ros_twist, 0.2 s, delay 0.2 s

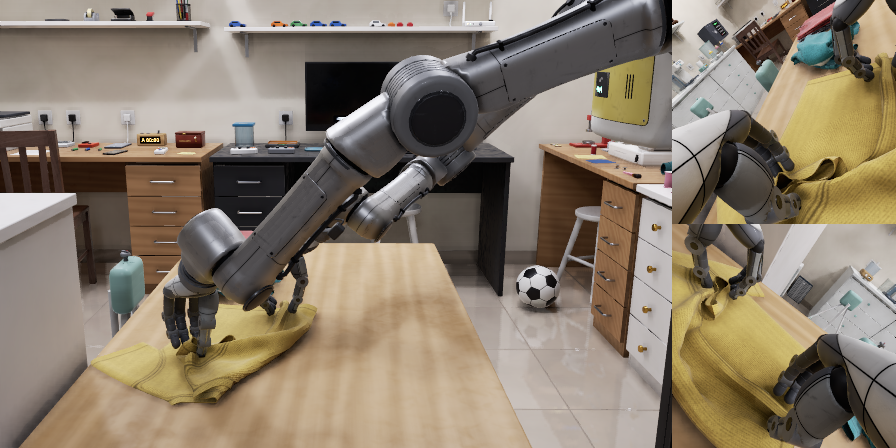R 671 -95 787, 0 0 -100, 100 -1 0, 22, tips 15 32 134, 25 70 135, 6 70 135, -11 70 131. L 792 76 789, 4 -6 -100, -56 82 -7, 26, tips 15 -30 134, 25 -71 135, 6 -72 135, -11 -70 132. Base. Camera 562 1057 1222, 1 -97 -24, -100 -1 0

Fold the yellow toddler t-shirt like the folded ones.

right_twist: {linear: {x: 0.000, y: 0.000, z: 0.000}, angular: {x: 0.00, y: 0.00, z: 0.00}}
right_gripper: {position: 0.019}
right_thumb: {thumb_x: -0.001, thumb_y: -0.006, thumb_z: 0.004}
right_index: {index_x: 0.000, index_y: 0.000, index_z: 0.000}
right_middle: {middle_x: 0.000, middle_y: 0.000, middle_z: 0.000}
right_ring: {ring_x: 0.000, ring_y: -0.011, ring_z: 0.000}
left_twist: {linear: {x: 0.000, y: 0.000, z: 0.000}, angular: {x: 0.00, y: 0.00, z: 0.00}}
left_gripper: {position: 0.004}
left_thumb: {thumb_x: 0.005, thumb_y: -0.042, thumb_z: -0.013}
left_index: {index_x: -0.005, index_y: 0.029, index_z: -0.007}
left_middle: {middle_x: 0.000, middle_y: 0.021, middle_z: -0.008}
left_ring: {ring_x: 0.000, ring_y: 0.006, ring_z: 0.000}
cmd_vel: {linear: {x: 0.000, y: 0.000}, angular: {z: 0.00}}
